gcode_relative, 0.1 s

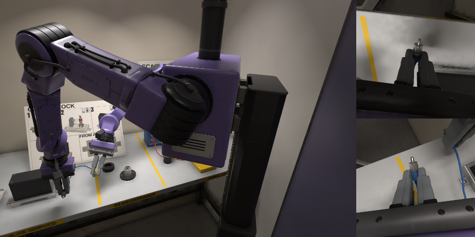R 442 58 90, -9 70 -71, 89 37 26, 12. L 498 164 76, 1 -2 -100, 81 59 0, 12. Base. Camera -33 599 627, 24 -88 -41, -96 -28 5

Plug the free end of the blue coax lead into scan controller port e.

T1 G91 G1 X0.0 Y0.0 Z0.0 A0.0 B0.0 C0.0 S0.4
T2 G91 G1 X-0.2 Y0.0 Z2.3 A0.0 B0.0 C0.0 S0.0
